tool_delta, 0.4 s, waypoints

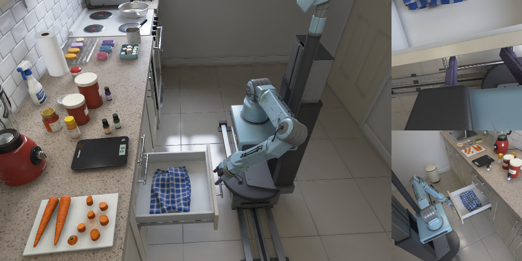R 108 1197 914, -56 83 -3, -6 -1 100, 72. Base. Camera 1763, 0 67 74, 100 0 0

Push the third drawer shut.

R585500561501516500500 B500500500
